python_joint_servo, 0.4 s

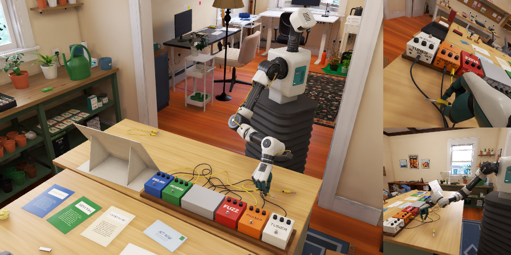R joints 1 37 96 4 -75 81, 436 -516 57, 20 6 -98, 34 -94 1, 1, tips 14 34 124, 18 55 126, 6 45 62, -10 42 56, -22 42 51. Torso joints 430. Base. Camera 1299 -1405 1051, -76 43 -48, 49 87 0
arm.servo_j([0.009, 0.654, 1.682, 0.061, -1.312, 1.418])
arm.gripper.move(0.001)
arm.move_thumb(0.014, 0.034, 0.124)
arm.move_index(0.018, 0.055, 0.126)
arm.move_middle(0.006, 0.045, 0.062)
arm.move_ring(-0.010, 0.042, 0.056)
arm.move_little(-0.022, 0.042, 0.051)
torso.move(0.430)
base.move(0.000, 0.000, 0.000)

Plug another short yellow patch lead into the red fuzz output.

arm.servo_j([-0.035, 0.671, 1.736, 0.001, -1.463, 1.726])
arm.gripper.move(0.000)
arm.move_thumb(0.017, 0.050, 0.118)
arm.move_index(0.019, 0.039, 0.119)
arm.move_middle(0.006, 0.045, 0.063)
arm.move_little(-0.021, 0.041, 0.051)
